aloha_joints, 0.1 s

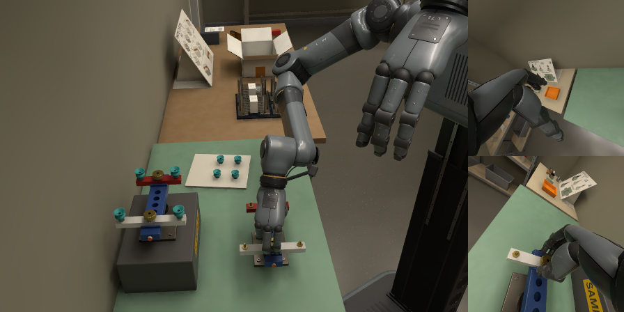R joints 37 47 -61 105 40 -47 24, 552 -58 110, -1 1 -100, 73 69 0, 29, tips 16 23 123, 26 69 124, 6 70 124, -13 42 60. L joints 112 79 -77 90 -93 90 -129, 573 217 589, 0 0 -100, -95 -31 0, 96, tips 17 13 122, 29 -106 123, 6 -107 125, -18 -107 121. Torso joints 815. Base. Camera 982 519 875, -40 -71 -58, -85 52 -4
[1.953, 1.381, -1.336, 1.564, -1.631, 1.576, -2.246, 1.00, 0.017, 0.013, 0.122, 0.029, -0.106, 0.123, 0.006, -0.107, 0.125, -0.018, -0.107, 0.121, 0.637, 0.814, -1.068, 1.841, 0.707, -0.829, 0.417, 0.31, 0.016, 0.023, 0.123, 0.026, 0.069, 0.124, 0.006, 0.070, 0.124, -0.013, 0.042, 0.060, 0.815, 0.000, 0.000, 0.000]

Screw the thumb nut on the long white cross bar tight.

[1.953, 1.381, -1.336, 1.563, -1.630, 1.576, -2.248, 1.00, 0.017, 0.013, 0.122, 0.029, -0.106, 0.123, 0.006, -0.107, 0.125, -0.018, -0.107, 0.121, 0.803, 0.864, -1.146, 1.755, 1.229, -0.744, -0.190, 0.31, 0.017, 0.023, 0.123, 0.025, 0.070, 0.124, 0.006, 0.070, 0.124, -0.013, 0.040, 0.066, 0.814, 0.000, 0.000, 0.000]
